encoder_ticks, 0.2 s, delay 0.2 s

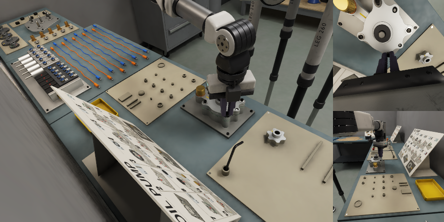R joints 30 98 -91 121 -84 85 -151, 601 208 68, 0 0 -100, -88 48 0, 9. Torso joints 574. Base. Camera 923 521 527, -28 -65 -71, -85 51 -13
2393,3163,1013,3422,1094,3018,327,9,574,0,0,2048

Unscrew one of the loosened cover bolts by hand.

2393,3162,1013,3422,1094,3019,327,17,574,0,0,2048
